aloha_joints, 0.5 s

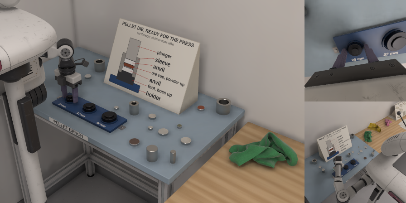R joints -94 92 92 133 91 88 140, 552 162 31, 0 2 -100, 0 -100 -2, 53. Torso joints 632. Base. Camera -449 -1058 992, 66 52 -54, 62 -79 0
[-1.634, 1.601, 1.609, 2.327, 1.586, 1.532, 2.445, 0.48, 0.632, 0.000, 0.000, 0.000]

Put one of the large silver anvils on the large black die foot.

[-1.494, 1.658, 1.501, 2.360, 1.471, 1.569, 2.320, 0.51, 0.631, 0.000, 0.000, 0.000]
